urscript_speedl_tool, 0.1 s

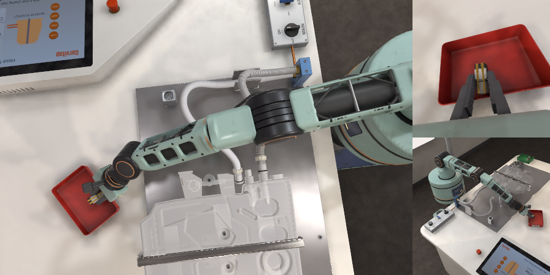R -334 1047 -48, -60 66 -46, -60 0 80, 21. Camera 1056, -1 99 13, 100 1 0

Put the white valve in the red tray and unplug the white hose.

speedl(in_tool([0.002, 0.002, 0.002, 0.00, 0.00, 0.00]), a=5)
rq_move(144)
